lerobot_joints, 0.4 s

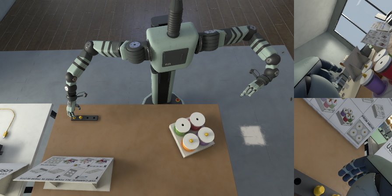R joints 100 123 61 80 34 -7 -103, 194 -693 97, 0 1 -100, 88 -47 0, 44, tips 13 11 105, 18 68 105, 3 68 105, -11 68 102. L joints 117 109 59 101 44 -58 -136, 355 374 258, 29 -55 -78, -37 69 -62, 61, tips 13 11 103, 13 -89 104, 6 -36 62, -8 -34 56. Torso joints 798. Base. Camera 734 -228 1106, -48 4 -87, 17 98 -5
{"right_j1.pos": 100.5, "right_j2.pos": 123.3, "right_j3.pos": 61.3, "right_j4.pos": 79.6, "right_j5.pos": 33.7, "right_j6.pos": -7.4, "right_j7.pos": -102.6, "right_grip.pos": 55, "right_thumb_x.pos": 13.0, "right_thumb_y.pos": 10.6, "right_thumb_z.pos": 104.7, "right_index_x.pos": 17.6, "right_index_y.pos": 67.7, "right_index_z.pos": 105.4, "right_middle_x.pos": 3.4, "right_middle_y.pos": 67.7, "right_middle_z.pos": 105.3, "right_ring_x.pos": -10.8, "right_ring_y.pos": 67.8, "right_ring_z.pos": 102.3, "left_j1.pos": 117.2, "left_j2.pos": 108.9, "left_j3.pos": 59.0, "left_j4.pos": 101.2, "left_j5.pos": 43.5, "left_j6.pos": -57.8, "left_j7.pos": -135.7, "left_grip.pos": 75, "left_thumb_x.pos": 12.7, "left_thumb_y.pos": 10.7, "left_thumb_z.pos": 103.2, "left_index_x.pos": 12.6, "left_index_y.pos": -89.1, "left_index_z.pos": 103.7, "left_middle_x.pos": 5.7, "left_middle_y.pos": -36.3, "left_middle_z.pos": 62.0, "left_ring_x.pos": -8.3, "left_ring_y.pos": -34.2, "left_ring_z.pos": 55.9, "t1.pos": 798.3, "forward.pos": 0.0, "left.pos": 0.0, "turn_left.pos": 0.0}

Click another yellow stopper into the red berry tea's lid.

{"right_j1.pos": 104.4, "right_j2.pos": 121.9, "right_j3.pos": 53.5, "right_j4.pos": 76.7, "right_j5.pos": 29.0, "right_j6.pos": -7.7, "right_j7.pos": -103.1, "right_grip.pos": 55, "right_thumb_x.pos": 13.1, "right_thumb_y.pos": 11.0, "right_thumb_z.pos": 104.7, "right_index_x.pos": 17.5, "right_index_y.pos": 67.3, "right_index_z.pos": 105.4, "right_middle_x.pos": 3.2, "right_middle_y.pos": 67.2, "right_middle_z.pos": 105.3, "right_ring_x.pos": -10.8, "right_ring_y.pos": 67.7, "right_ring_z.pos": 102.3, "left_j1.pos": 117.1, "left_j2.pos": 109.0, "left_j3.pos": 59.0, "left_j4.pos": 101.2, "left_j5.pos": 43.5, "left_j6.pos": -57.7, "left_j7.pos": -135.7, "left_grip.pos": 75, "left_thumb_x.pos": 13.7, "left_thumb_y.pos": 10.0, "left_thumb_z.pos": 103.4, "left_index_x.pos": 12.6, "left_index_y.pos": -89.1, "left_index_z.pos": 103.7, "left_middle_x.pos": 5.7, "left_middle_y.pos": -36.3, "left_middle_z.pos": 62.1, "left_ring_x.pos": -8.3, "left_ring_y.pos": -33.8, "left_ring_z.pos": 56.1, "t1.pos": 798.4, "forward.pos": 0.0, "left.pos": 0.0, "turn_left.pos": 0.0}
